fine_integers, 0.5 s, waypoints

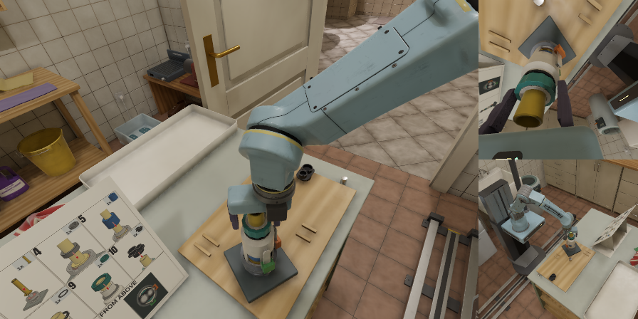R 553 76 193, 0 0 -100, -77 -64 0, 67. Camera 411 306 603, 50 -54 -68, -79 -61 -9
55301,7577,19309,28426,-13372,4,6662

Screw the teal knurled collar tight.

56315,6804,19241,30447,-7706,15,6661
